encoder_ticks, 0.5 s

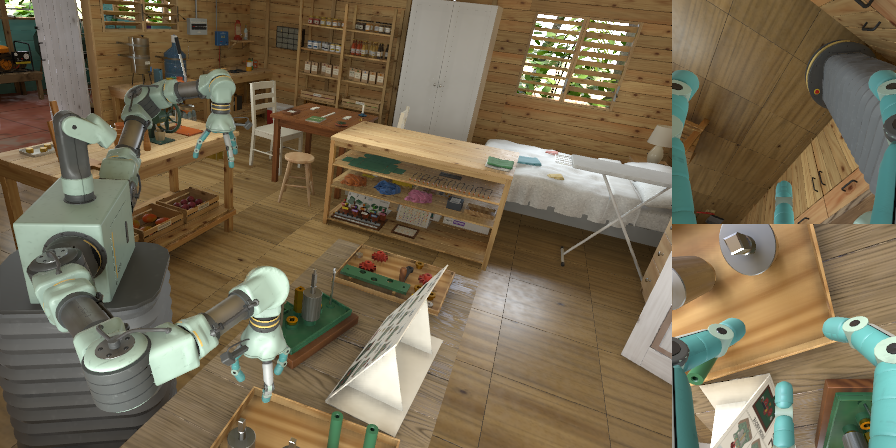R joints 102 63 -94 108 -122 116 87, 447 -354 183, 0 0 -100, -16 99 0, 74, tips 0 -44 146, 39 22 147, -39 23 147. L joints -2 122 27 100 -102 133 -90, 329 439 414, 0 0 -100, 44 -90 0, 142, tips 0 82 147, 71 -41 147, -71 -41 147. Torso joints 428. Base. Camera 400 -1075 910, 20 88 -43, 98 -18 10
3210,2768,975,3282,665,3367,3043,74,0,-44,146,39,22,147,-39,23,147,2028,3433,2356,3183,882,3566,1026,142,0,82,147,71,-41,147,-71,-41,147,428,0,0,2048

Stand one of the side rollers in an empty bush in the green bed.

3285,2868,941,3287,650,3423,2820,74,0,-45,146,39,22,147,-39,23,147,2028,3433,2356,3184,882,3566,1027,142,0,82,147,71,-41,147,-71,-41,147,428,0,0,2048
